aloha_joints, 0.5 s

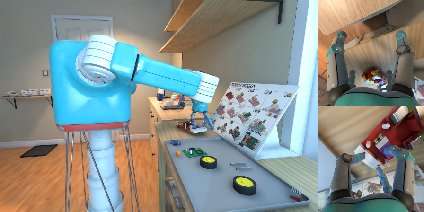R joints 75 17 -65 71 72 -91 53, 492 -18 860, 0 0 -100, 98 22 0, 40, tips 0 -27 123, 46 0 123, 0 26 124, -93 0 111. L joints 76 49 -70 77 -92 87 58, 551 258 913, 0 0 -100, 96 27 0, 126, tips 0 73 123, 72 0 123, 0 -73 123, -72 0 123. Torso joints 431. Base. Camera 63 -761 1111, 27 95 -17, 96 -27 -1
[1.333, 0.862, -1.214, 1.344, -1.614, 1.520, 1.017, 1.00, 0.000, 0.073, 0.123, 0.072, 0.000, 0.123, 0.000, -0.073, 0.123, -0.072, 0.000, 0.123, 1.307, 0.289, -1.141, 1.240, 1.263, -1.583, 0.933, 0.31, 0.000, -0.027, 0.123, 0.046, 0.000, 0.123, 0.000, 0.026, 0.124, -0.093, 0.000, 0.111, 0.431, 0.000, 0.000, 0.000]

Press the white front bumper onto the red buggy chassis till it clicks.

[1.332, 0.861, -1.214, 1.343, -1.615, 1.519, 1.017, 1.00, 0.000, 0.073, 0.123, 0.072, 0.000, 0.123, 0.000, -0.073, 0.123, -0.073, 0.000, 0.123, 1.324, 0.300, -1.160, 1.241, 1.286, -1.575, 0.935, 0.31, 0.000, -0.027, 0.123, 0.046, 0.000, 0.123, 0.000, 0.027, 0.123, -0.092, 0.000, 0.111, 0.431, 0.000, 0.000, 0.000]
